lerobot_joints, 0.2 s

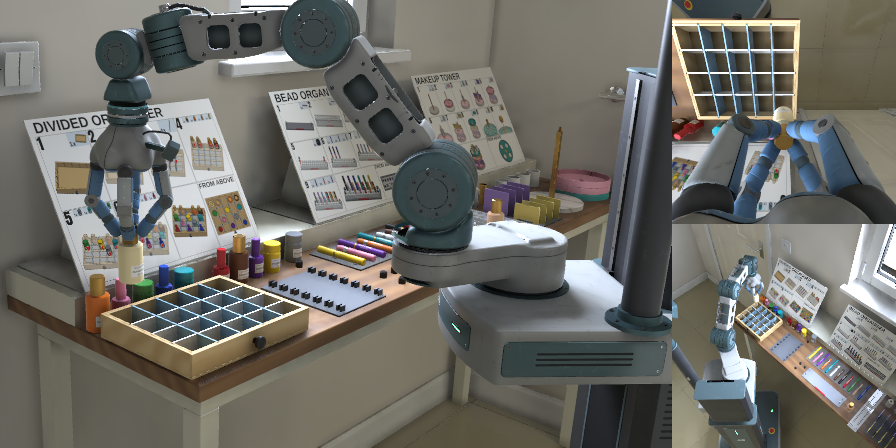R joints -21 39 33 74 0 73 -18, 651 -85 188, 0 0 -100, 100 -1 0, 18, tips 0 -18 157, 18 0 157, 0 19 157, -19 0 157. Torso joints 589. Base. Camera 512 1222 589, -13 -95 -29, -99 12 5
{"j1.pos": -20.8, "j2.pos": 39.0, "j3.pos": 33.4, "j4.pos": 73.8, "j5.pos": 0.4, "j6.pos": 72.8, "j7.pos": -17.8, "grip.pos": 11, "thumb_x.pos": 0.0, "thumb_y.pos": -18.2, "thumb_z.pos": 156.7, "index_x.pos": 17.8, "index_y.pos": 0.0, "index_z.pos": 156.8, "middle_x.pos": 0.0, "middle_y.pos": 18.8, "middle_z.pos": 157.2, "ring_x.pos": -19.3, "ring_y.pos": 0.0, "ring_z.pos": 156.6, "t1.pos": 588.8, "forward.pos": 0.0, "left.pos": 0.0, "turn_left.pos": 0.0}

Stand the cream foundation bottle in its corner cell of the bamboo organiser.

{"j1.pos": -20.8, "j2.pos": 39.2, "j3.pos": 33.5, "j4.pos": 74.1, "j5.pos": 0.4, "j6.pos": 72.3, "j7.pos": -17.9, "grip.pos": 2, "thumb_x.pos": 0.0, "thumb_y.pos": -7.4, "thumb_z.pos": 151.3, "index_x.pos": 1.4, "index_y.pos": 0.0, "index_z.pos": 148.4, "middle_x.pos": 0.0, "middle_y.pos": 1.0, "middle_z.pos": 148.2, "ring_x.pos": -2.9, "ring_y.pos": 0.0, "ring_z.pos": 148.1, "t1.pos": 588.8, "forward.pos": 0.0, "left.pos": 0.0, "turn_left.pos": 0.0}
